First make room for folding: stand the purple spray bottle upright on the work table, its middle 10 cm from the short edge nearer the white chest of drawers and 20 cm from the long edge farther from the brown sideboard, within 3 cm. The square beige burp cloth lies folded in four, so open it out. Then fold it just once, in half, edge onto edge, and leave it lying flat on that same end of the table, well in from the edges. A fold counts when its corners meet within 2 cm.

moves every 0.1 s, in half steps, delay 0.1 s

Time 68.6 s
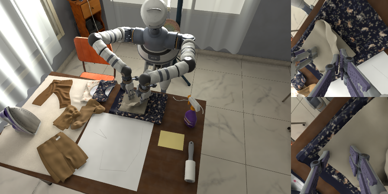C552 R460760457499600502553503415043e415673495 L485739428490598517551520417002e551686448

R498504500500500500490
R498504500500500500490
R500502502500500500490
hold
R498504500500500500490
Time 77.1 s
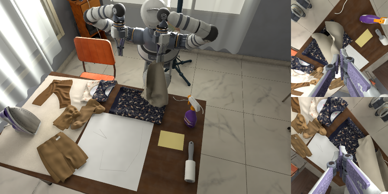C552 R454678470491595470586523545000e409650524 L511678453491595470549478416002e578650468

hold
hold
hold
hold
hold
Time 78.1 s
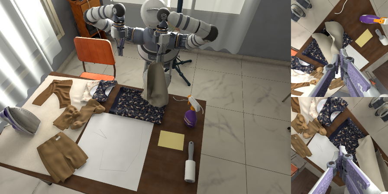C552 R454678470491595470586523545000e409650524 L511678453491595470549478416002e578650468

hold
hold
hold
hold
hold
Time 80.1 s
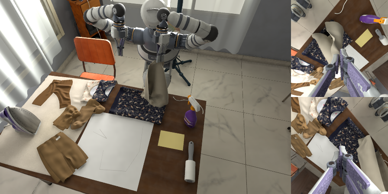C552 R454678470491595470586523545000e409650524 L511678453491595470549478416002e578650468

hold
hold
hold
hold
hold
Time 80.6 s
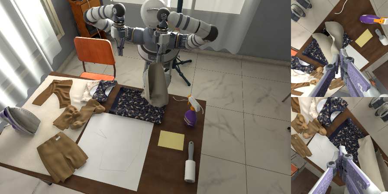C552 R454678470491595470586523545000e409650524 L511678453491595470549478416002e578650468

hold
hold
hold
hold
hold
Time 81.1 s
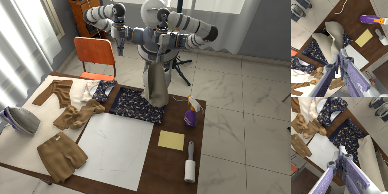C552 R454678470491595470586523545000e409650524 L511678453491595470549478416002e578650468

hold
R492510497496496494540 L493476489496514496500
R483520491489490491540 L488454477491528491500
R477526490485488491540 L484446473487532489500
R479524492485490491540e457546514 L484450471485534489500
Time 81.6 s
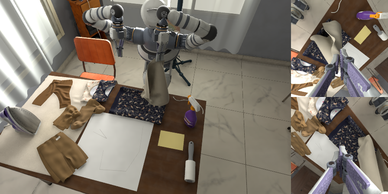C552 R452680469495594466585522547000e405653526 L510673451491595469539475412002e576648468

R481522492485490489540e457554510 L485450469485534491500
R479524490485490489540e461550515 L483454467487534491500
R477524490485488491524 L483460469487534489500
R479524490487488491500 L488470475487534487500
R481526492487488491500 L490476477487534485500
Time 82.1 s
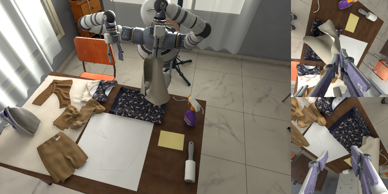C552 R446687467507588453582521553059e394666530 L506660443489592462508462408002e568645470

R483524491485490491500 L490480477489534485500e478500500
R483522489485490489500 L490482477489534485500e480502498
R485522489487490489500 L488482477489532485500e482500500
R487524489485488491500 L488482475489532485500e482498502
R489524489485488491500 L488484475489532485500
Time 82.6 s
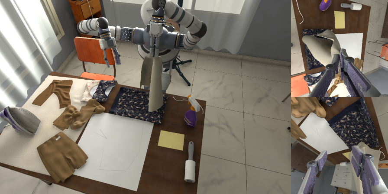C552 R442693464520580444578521558059e387677539 L503655437489589456473455415002e562645470

R493524489489490487500 L490486473489532485500
R495522488491490485500 L490486475489534485500
R497522488495490484500 L490488477489534487500
R497520488494490482500 L490488477489532487500
R499520488494490482500 L490490477489532485500
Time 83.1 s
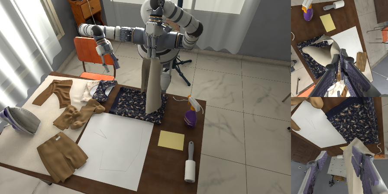C552 R440700461535571439575518564059e384686546 L500651430487587452443454432002e558644471

R501522490494490482500 L488492479489532483500
R503522488495490484500 L490492479489532483500
R505520488495490484500 L492492477490530481500
R505520488494490482500 L492496479490530481500
R505522488494490482500 L490498481490530481500e486508495
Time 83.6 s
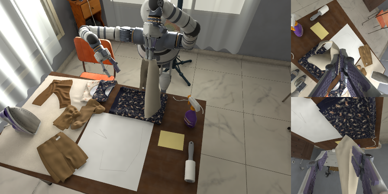C552 R440705457551562440570510570059e384692550 L498648423486584448419460457002e554644472

R507522487494488482500 L492498481491530483500
R507522485494488482500 L492498479490532483500
R507522487495490484500 L492498481490532481500
R507520487495490484500 L490500481490532481500
R507520487495490484500 L492500481490530481500
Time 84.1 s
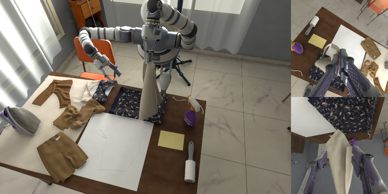C552 R442711453566549443564503577059e383695549 L496648418485582445405473486002e550645471

R505518488495492484500 L492500481490528483500
R501512494497496490500 L495500488495518488500
L498500498498506496500
hold
hold
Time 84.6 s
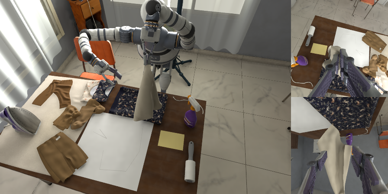C552 R443715451574540446559499581059e383697547 L494648415484581444401485506002e548646471

hold
R500500500
hold
hold
hold
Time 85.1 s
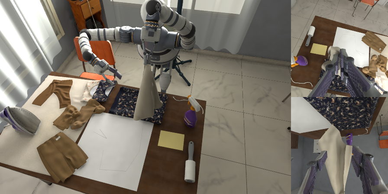C552 R443715451574540446559499581059e383697547 L494648415484581444401485506002e548646471

hold
hold
hold
hold
hold
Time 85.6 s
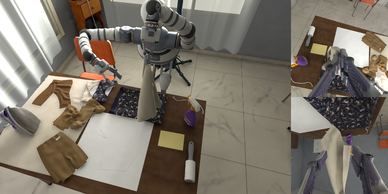C552 R443715451574540446559499581059e383697547 L494648415484581444401485506002e548646471

hold
hold
hold
hold
hold
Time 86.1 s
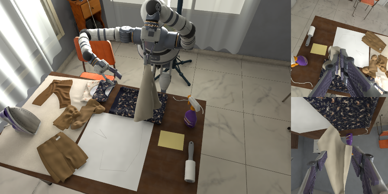C552 R443715451574540446559499581059e383697547 L494648415484581444401485506002e548646471

hold
hold
hold
hold
hold
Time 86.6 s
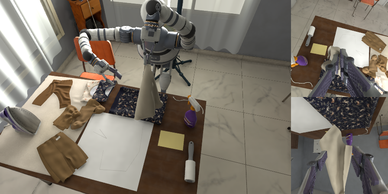C552 R443715451574540446559499581059e383697547 L494648415484581444401485506002e548646471

hold
hold
hold
hold
hold
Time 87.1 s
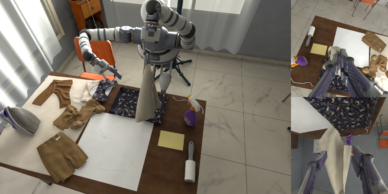C552 R443715451574540446559499581059e383697547 L494648415484581444401485506002e548646471

hold
hold
hold
hold
hold
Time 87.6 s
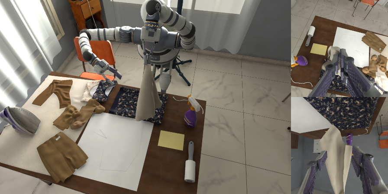C552 R443715451574540446559499581059e383697547 L494648415484581444401485506002e548646471

hold
hold
hold
hold
hold
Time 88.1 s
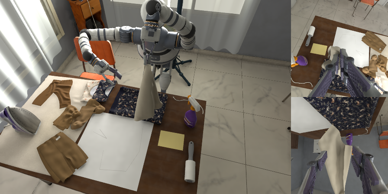C552 R443715451574540446559499581059e383697547 L494648415484581444401485506002e548646471

hold
hold
hold
hold
hold
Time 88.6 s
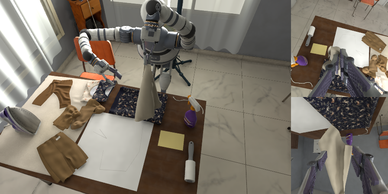C552 R443715451574540446559499581059e383697547 L494648415484581444401485506002e548646471

hold
hold
hold
hold
hold
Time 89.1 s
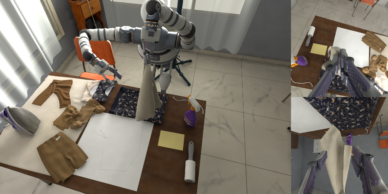C552 R443715451574540446559499581059e383697547 L494648415484581444401485506002e548646471

hold
hold
hold
hold
hold
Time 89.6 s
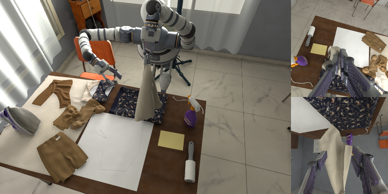C552 R443715451574540446559499581059e383697547 L494648415484581444401485506002e548646471

hold
R519504484500486496497
R536508471497472492500
R543510462495468490500
R543508464495470490500 L500500498
R543508464495470490500
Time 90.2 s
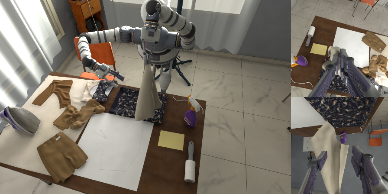C552 R449716446584536459545498590057e384699535 L494648414484581444401485506002e548646471

R543510464495470490500
R543510466495470488500
R545508468495470488500
R553508467497472490500
R560508469497474492500
